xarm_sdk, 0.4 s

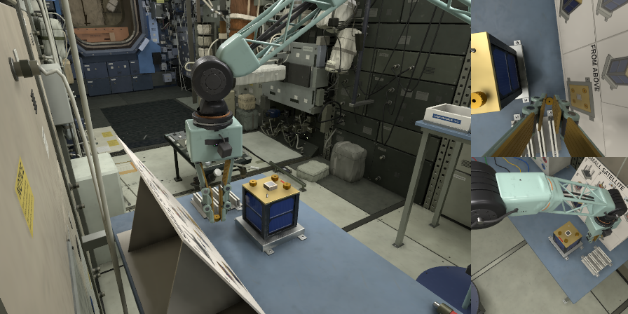R 977 -351 871, 0 0 -100, 96 -26 0, 16. Camera 1262 250 1327, -45 -79 -42, -87 50 -1
arm.set_servo_cartesian([977.3, -351.4, 870.7, 179.8, 0.1, 74.7])
arm.set_gripper_position(76)

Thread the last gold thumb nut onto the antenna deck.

arm.set_servo_cartesian([964.5, -333.7, 961.5, 179.9, -0.3, 99.1])
arm.set_gripper_position(48)
